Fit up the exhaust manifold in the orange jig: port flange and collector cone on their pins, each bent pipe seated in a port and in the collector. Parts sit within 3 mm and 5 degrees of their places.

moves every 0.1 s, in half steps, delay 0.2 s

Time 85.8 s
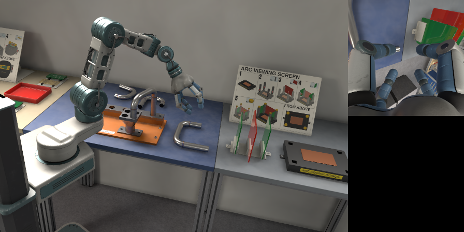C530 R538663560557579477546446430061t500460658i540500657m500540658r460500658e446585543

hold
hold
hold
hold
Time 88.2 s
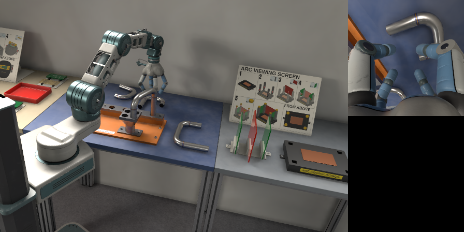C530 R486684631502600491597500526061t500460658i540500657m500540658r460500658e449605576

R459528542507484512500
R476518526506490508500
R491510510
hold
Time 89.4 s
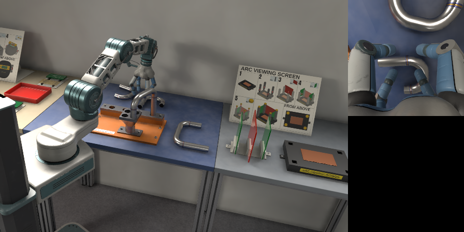C530 R473693643490599495589511544061t500460658i540500657m500540658r460500658e451614582

R504532500
R503534503
R503530503
R501522502
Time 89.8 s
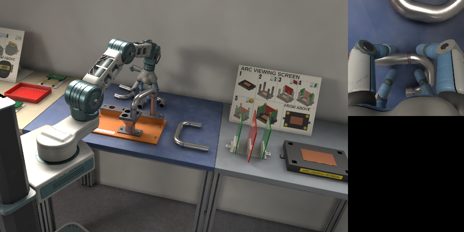C530 R477699640489599495590512543061t500460658i540500657m500540658r460500658e453615581

R501512502
R498508501500500500500
hold
Rt500506500i496500501m500497501r506500500
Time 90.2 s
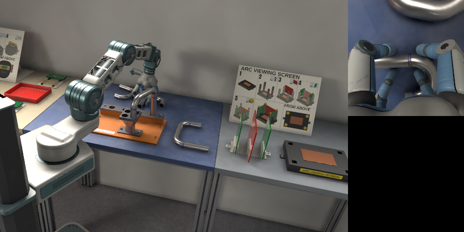C530 R478703641490599496590511542059t500460658i540500657m500538657r460500658e454617582

R498506501
Rt500506500i496500501r506500500
Rt500500499i501500500m500496501r506500500
Rm500496500r506500499
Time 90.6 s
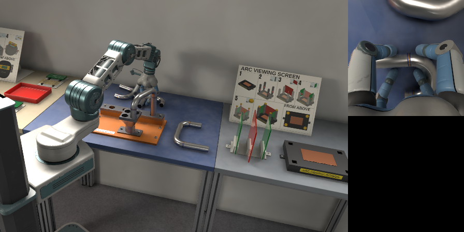C530 R478703641491599496590510542054t500464658i538500658m500537657r464500658e453617582

R496506500t500499500m500495500r506500500
Rm500495500r506500500
Rt500499500m500495500r505500500
Rt500499500m500495500r499500500
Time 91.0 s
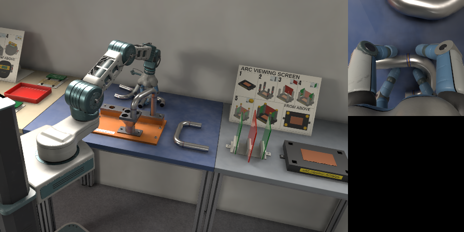C530 R478703641491599496590510542051t500464657i539500658m500535658r471500657e453617582

Rm500495500
Rm500495500
Rm500495500
Rt500509497i484500495m500487495r516500494
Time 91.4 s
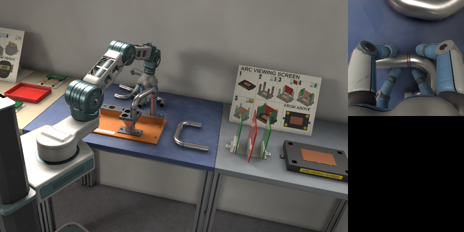C530 R478703641491599496590510542048t500464657i539500658m500531657r472500658e453617582

R497504497t500520492i469500487m500473486r531500484
Rt500526488i460500479m500465478r539500475
Rm500469481r536500477
R500498500i464500481m500471482
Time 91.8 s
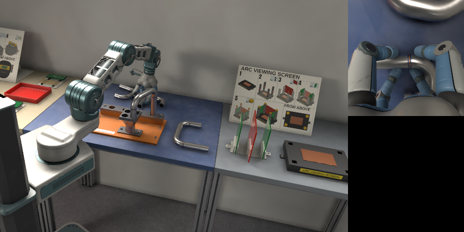C530 R477703641490599496590511543037t500467656i534500657m500523655r475500657e453617582

R501488497
R499476494
R499460492
R499448492
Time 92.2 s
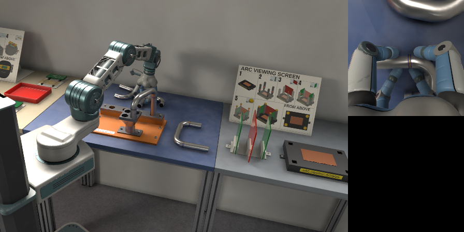C530 R477703641489599495590512543035t500468655i534500656m500522655r476500656e454617582

R499446492
R499452494
R498464496
R499476498
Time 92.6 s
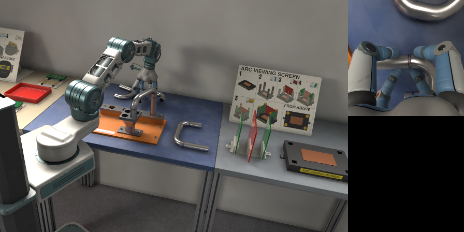C530 R477693639490599495590511542035t500468655i534500656m500522655r476500656e453612579

R500488500
R500494500
hold
hold
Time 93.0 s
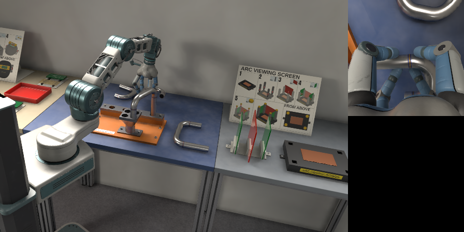C530 R477688639489599495590511542035t500468655i534500656m500522655r476500656e453611578

R496496502501506493500
R494492501502512486500i464499481r535499478
R482482499506520473500
R478476499510528463500i464499481m500472483r535499478
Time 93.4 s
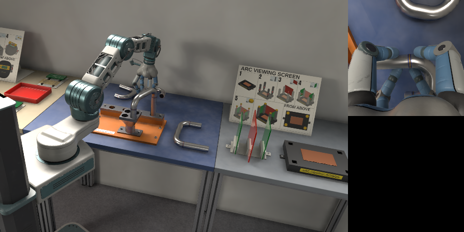C530 R477688639492600496591509540035t500468655i534500656m500522655r476500656e452610578

R473470499515534454500i464499481r535499478
R473468499518538451500i464499481r535499478
R472468497521538449500i464499480r535499477
R472468497524538450500i464499480r535499477
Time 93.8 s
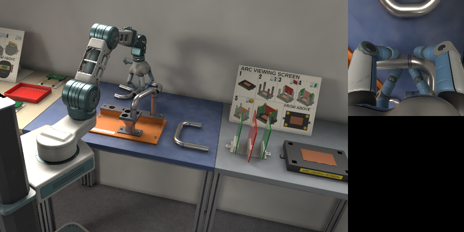C530 R473683639517598504597482519035t500468655i534500656m500522655r476500656e437598574

R471468498529538452500i464499480r535499477
R470468500534536452500i464499480r535499477
R469470498536532453500i464498480r535499477
R469472498537530455500i464498480r535498477
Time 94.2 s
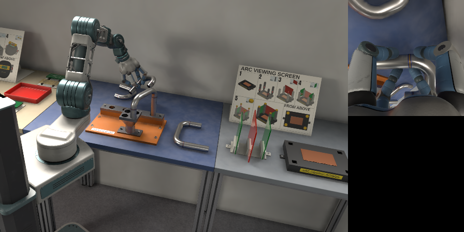C530 R468677639551585513586451486034t500468655i533500656m500522655r477500656e419592571

R471472499542528455500i464498480r535498477
R474474501542526455500i464498480r535498477
R477476502540520461500i464498480r535498477
R480478500536514467500i464498480r535498477
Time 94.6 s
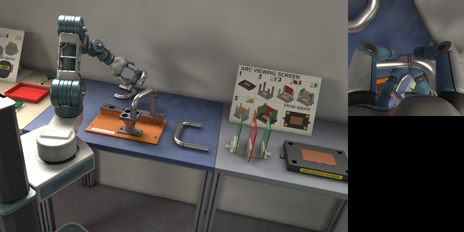C530 R463671639577560521562437453034t500468655i533500656m500522655r477500656e404592572

R488484497526508475500i464498481r535498478
R492490497517504484500i464498481m500473484r535498478
R496494500508502492500i464498480r535498477
Ri464498480r535498477
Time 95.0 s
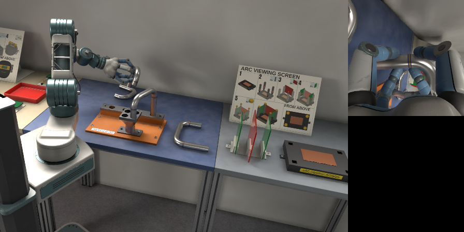C530 R460666639589538524544440433034t500468655i533500656m500522655r477500656e393598578

Ri464498480r535498477
Ri464498480r535498477
Ri464498480r535498477
Ri464498480r535498477 B496500500
Ri464498480r535498477 B485500500
Ri464497480r535498477 B470500499
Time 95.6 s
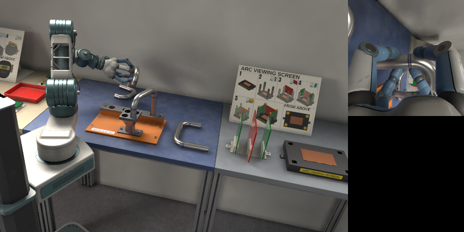C530 R459666639590536524542441432034t500468655i533500656m500522655r477500656e392599579

Ri464497480r535498477 B457500498
Ri464497480r535497477 B449500498
Ri464497480r535497477 B446500498
Ri464497480r535497477 B449500498
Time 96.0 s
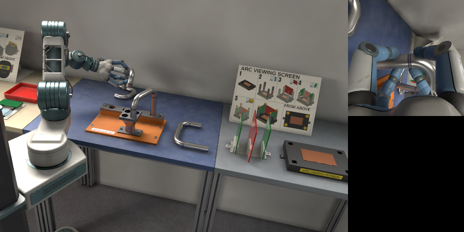C530 R452666629590536524542440432034t500468655i533500656m500522655r477500656e385599569

Ri464497480r535497477 B457500498
Ri464497480r535497477 B469500499
Ri464497480r535497477 B484500500
Ri463497480m501474485r535497477
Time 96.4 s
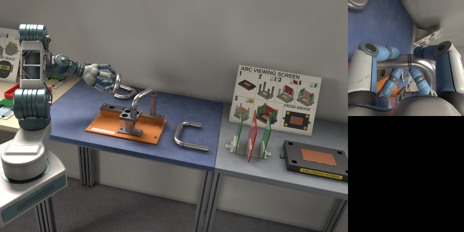C530 R440666610590536524542441431034t500468655i533500656m500522655r477500656e372599551

Ri463497480m501474485r535497477
Ri463497480m501474485r535497477
Ri463497480m501474485r535497477
R499498498i463497480m501474485r535497477
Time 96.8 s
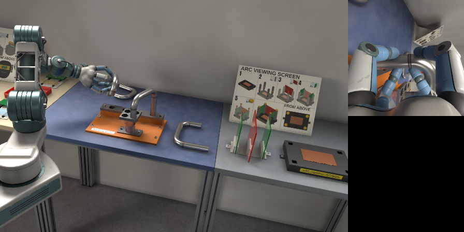C530 R438666608590536524542440431034t500468655i533500656m500522655r477500656e370599548

Ri463497480m501474485r535497477
Ri463497480m501474485r535497477
Ri463497480m501474485r535497477
Ri463497480m501474485r535497477
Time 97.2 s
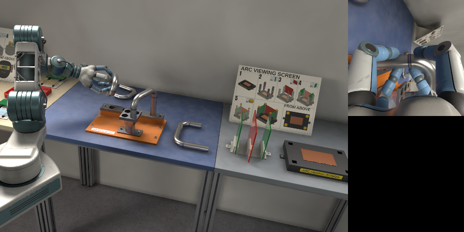C530 R438666607590536524542440432034t500468655i533500656m500522655r477500656e370599548

Ri463497480m501474485r535497477
R503500497i463497480r535497477
R514504492500504496500i463497480r535497477
R534508483500508491500i463497480r535497477
R561518471502512486500i463497480m501475486r535497477
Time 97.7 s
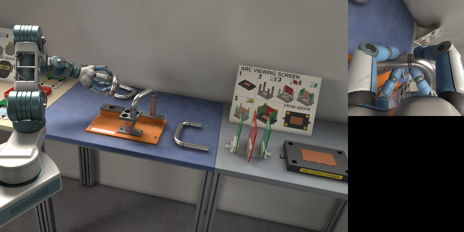C530 R438666607590536524542440431034t500468655i533500656m500522655r477500656e370599548

R584524459505516481500i463497480m501475486r535497477
R595528452505520476500i463497480m501475486r535497477
R591526453503520477500i463496479m501475486r535497477
R579522456502516479500i463496479m501475486r535497477
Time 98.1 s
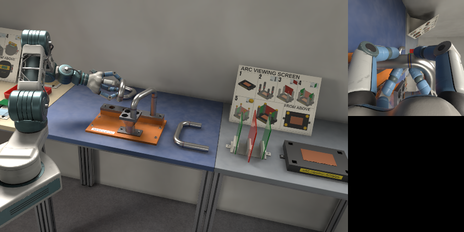C530 R452670600596525515528438426034t500468655i533500656m500522655r477500656e374605554

R566516462504512483500i463496479m501475486r535497477
R547512473503508488500i463496479m501475486r535497477
R530508483501506493500i463496479m501475486r535496477
R512504493i463496479m501475486r535496477e502514504
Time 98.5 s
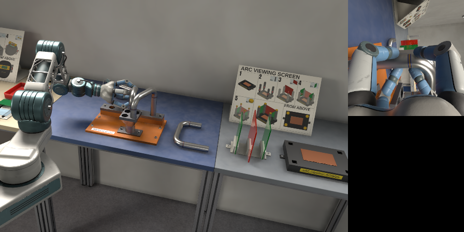C530 R469674592599511505510438422034t500468655i533500656m500522655r477500656e384617563

Ri463496479m501475486r535496477
Ri463496479m501475486r535496477
Ri463496479m501476486r535496477
Ri463496479m501476487r535496477
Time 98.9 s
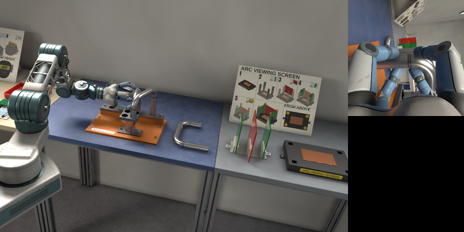C530 R471675590600508503508438422034t500468655i533500656m500522655r477500656e386620564

R499500498i463496479m501476487r535496477
R503500497i463496479m501476487r535496477
R507502495499498498500i463496479m501476487r535496477
R508504494i463496479m501476487r535496477
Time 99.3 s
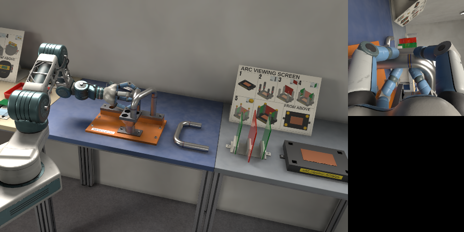C530 R471675590600509503508438422034t500468655i533500656m500522655r477500656e386620564

R507506497i463496479m501476487r535496477
R505506498500498500500i463496479m501476487r535496477
R504508498i463496479m501476487r535496477
R502508499i463496479m501476487r535496477
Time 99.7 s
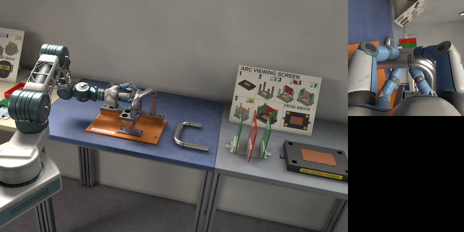C530 R473676590600508504508438422034t500468655i533500656m500522655r477500656e387621564

R502508499i463496479m501476487r535496476
R500506500i463496479m501477487r535496476
R500502500i463496479m501476487r535496477
Ri463496479m501477488r535496477
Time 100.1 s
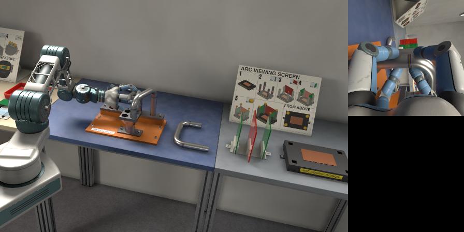C530 R473678590600508505509438422034t500468655i533500656m500522655r477500656e388622565

Ri463496479m501477488r535496477
Ri463496479m501477488r535496477
Ri463496479m501477488r535496477
Ri463496479m501477488r535496477
R499502498i463496479m501477488r535496477
R499504498i463496479m501477488r535496477
R499508498i463496479m501477488r535496477
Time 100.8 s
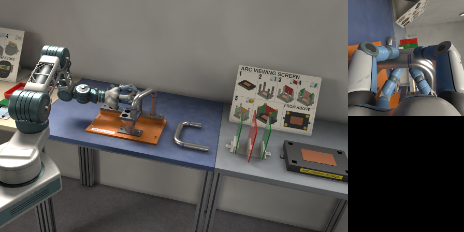C530 R473678590600508505509438422034t500468655i533500656m500522655r477500656e388623565

R499512498t500515494i474497488m501485493r524497487
Rt500504499i494499498m500496499r506499498
Rt500498500i501500500m500502500r498500500
Rt500497500i503500500m500504500r497500500
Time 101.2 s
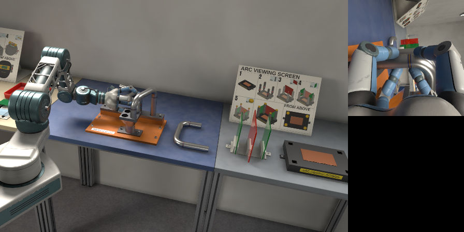C530 R473680590600508505509438422035t500468655i534500656m500522655r477500656e388624565

Rt500494500i506500500m500510500r491500500
Rt500489501i509500500m500519501r482500500
Rt500488501i510500500m500518501r481500500
Rt500495501i504500500m500512501r489500500
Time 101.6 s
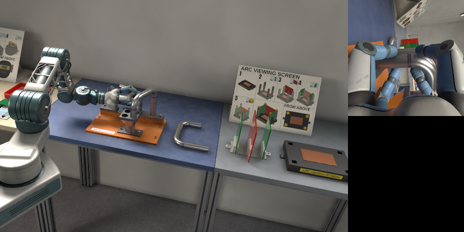C530 R473680589600508505509438422047t500462656i539500657m500528655r470500657e388624566

Rt500501501i499500501m500507502r497500501
hold
Rm500504501
Rt500501500m500503501
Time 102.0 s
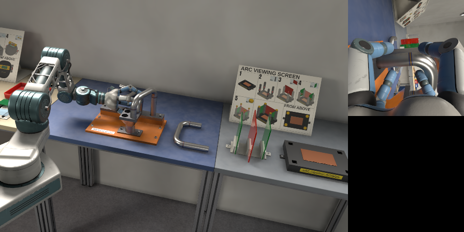C530 R473681589600508505509438422068t500456657i544500657m500543657r457500657e388624566

R494498501
R478496499
R460494498e459496496
R445492500m500501500
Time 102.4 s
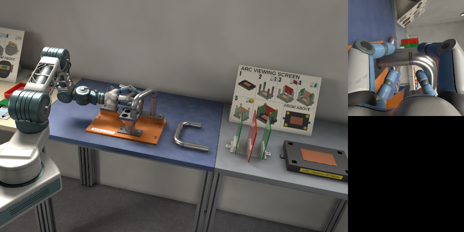C530 R472681589600508505509438422068t500457658i543500658m500544658r457500658e387624566

R444492501m500501500e445500489
R461496500
R475498498m500501500
R490500498m500499500
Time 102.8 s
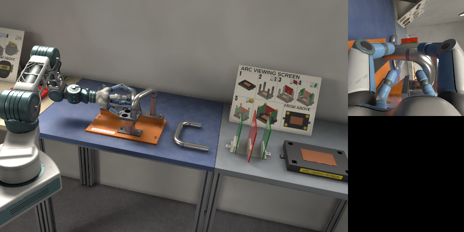C530 R462679589600508505509438422068t500457657i543500658m500544658r457500658e378624564

R497500499
hold
hold
hold
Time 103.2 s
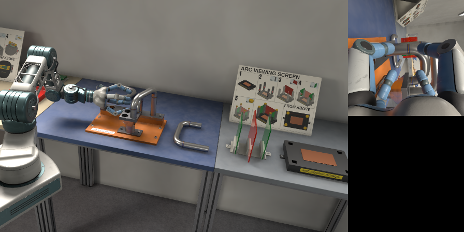C530 R459679589600508505509438422068t500457657i543500658m500544658r457500658e375624563

hold
R500500500501500506500t500498500i502500500m500502500r498500500
R496500500504500514500t500488500i512500500m500511500r488500500
R490496502508502527500
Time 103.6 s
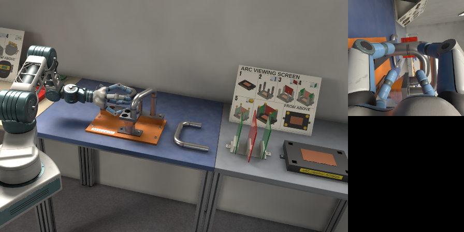C530 R459679589600508505509438422068t500457657i543500658m500544658r457500658e375624563

R481490506511504541500
R463480521512506547500
R445474535512506552500
R436472548512506552500
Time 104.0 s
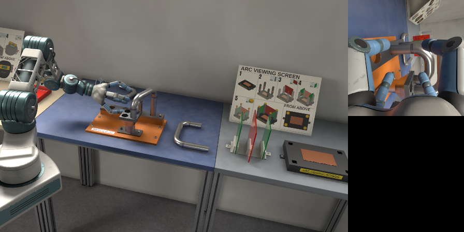C530 R456678590595530504520446418089t500446657i554500658m500554658r446500658e374612557

R436476554511506550500
R439492555509508551500
R440506557510510552500
R440514553510512552500
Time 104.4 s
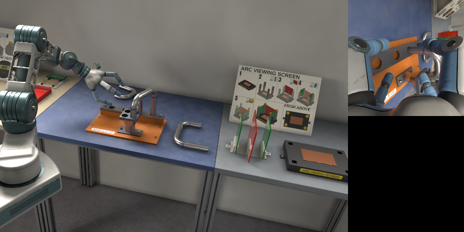C530 R442674600579561504533462413090t500445657i555500658m500554658r445500658e373599547

R443518549507514551500
R440520548507514551500
R441520550505514552500
R440522548505514552500
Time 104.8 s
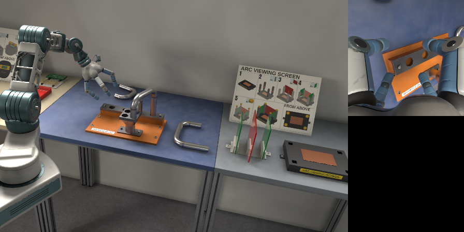C530 R428678610552586502536480409090t500445657i555500658m500554658r445500658e376599548

R441524545505514550500e535526520
R450524540503514547500
R458522534500512539500
R476516524499508529500
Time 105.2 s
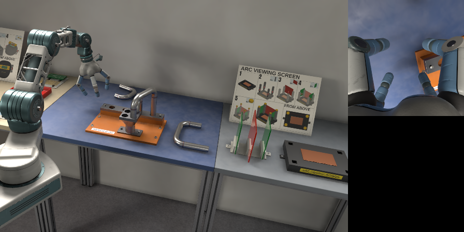C530 R414683620519598501531495405090t500445657i555500658m500554658r445500658e383603552

R487510515502506519500
R494506507502504510500
hold
hold
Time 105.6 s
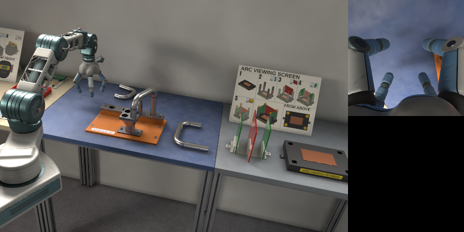C530 R408685624502600500527499404090t500445657i555500658m500554658r445500658e389609555

hold
hold
B504500500
B516500498
